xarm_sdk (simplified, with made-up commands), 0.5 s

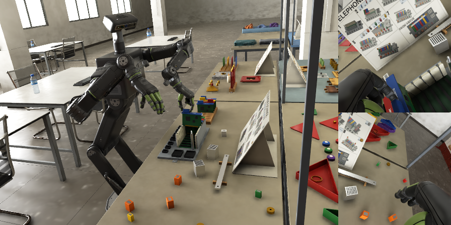R 380 -452 337, 0 0 -100, 94 -34 0, 96, tips 15 -12 123, 21 106 124, 4 106 125, -13 107 122, -28 104 102. L 419 -79 186, -9 -2 -100, -100 0 9, 20, tips 15 -23 124, 15 -71 125, 6 -45 62, -10 -43 56, -22 -41 51. Base. Camera 855 -1504 756, -33 87 -36, 94 32 -10
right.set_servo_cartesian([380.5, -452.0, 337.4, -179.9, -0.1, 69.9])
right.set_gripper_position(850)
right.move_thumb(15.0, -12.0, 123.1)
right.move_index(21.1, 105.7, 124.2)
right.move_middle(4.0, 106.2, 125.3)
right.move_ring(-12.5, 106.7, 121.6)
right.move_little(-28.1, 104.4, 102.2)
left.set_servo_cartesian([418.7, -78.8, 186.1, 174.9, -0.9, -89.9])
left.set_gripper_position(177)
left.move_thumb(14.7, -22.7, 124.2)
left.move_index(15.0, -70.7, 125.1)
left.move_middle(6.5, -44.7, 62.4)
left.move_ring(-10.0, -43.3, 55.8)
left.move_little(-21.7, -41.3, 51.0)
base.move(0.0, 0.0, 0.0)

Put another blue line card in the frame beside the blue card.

right.set_servo_cartesian([380.5, -452.1, 337.4, -179.9, -0.1, 69.9])
right.move_thumb(14.9, -11.9, 123.1)
left.set_servo_cartesian([413.9, -78.4, 153.4, 178.2, -0.8, -90.1])
left.set_gripper_position(41)
left.move_thumb(15.3, -35.2, 121.3)
left.move_index(16.6, -58.2, 122.2)
left.move_middle(6.5, -44.7, 62.3)
left.move_ring(-10.1, -43.6, 55.5)
left.move_little(-21.3, -41.3, 51.1)
base.move(0.0, 0.1, 0.0)
